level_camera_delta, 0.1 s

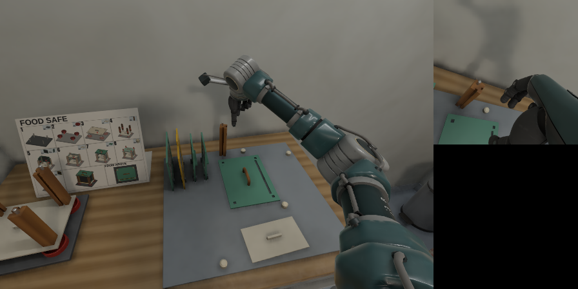R 63 398 618, 0 100 -1, 14 1 99, 52, tips 15 13 125, 24 80 125, 6 80 125, -10 41 66, -21 39 59. Base. Head -25 40. Camera 668, 0 65 76, 100 0 0

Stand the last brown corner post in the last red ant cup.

R485515535501499500501t500499500i500500500m500499500r500500500l500500500 B500500500
